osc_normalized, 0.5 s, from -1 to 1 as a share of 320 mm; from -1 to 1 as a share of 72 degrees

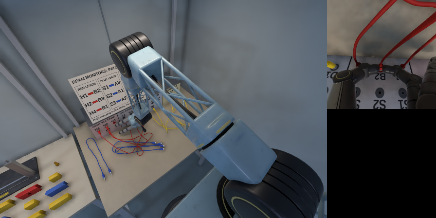R 821 -45 43, 63 -1 -78, 4 100 2, 6, tips 0 -17 158, 30 125 157, 0 12 161, -30 123 158. Camera 142 217 952, 51 -42 -75, -64 -77 0

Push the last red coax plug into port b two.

[-0.009, -0.002, 0.001, -0.005, -0.003, -0.003, 0.86, 0.000, -0.032, 0.016, 0.000, -0.006, 0.006, 0.000, 0.050, 0.026, 0.000, -0.003, 0.006]
